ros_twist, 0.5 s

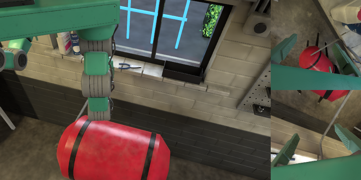R 246 -321 55, 0 0 -100, 0 100 0, 104. L 548 -58 218, 0 0 -100, 0 -100 0, 104. Base. Camera -645 -84 937, 60 -32 -73, -40 -92 7

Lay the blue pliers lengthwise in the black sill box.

right_twist: {linear: {x: 0.001, y: -0.002, z: 0.000}, angular: {x: 0.00, y: 0.00, z: 0.02}}
right_gripper: {position: 0.064}
left_twist: {linear: {x: 0.000, y: 0.000, z: 0.000}, angular: {x: 0.00, y: 0.00, z: 0.00}}
left_gripper: {position: 0.104}
cmd_vel: {linear: {x: 0.000, y: -0.001}, angular: {z: 0.004}}
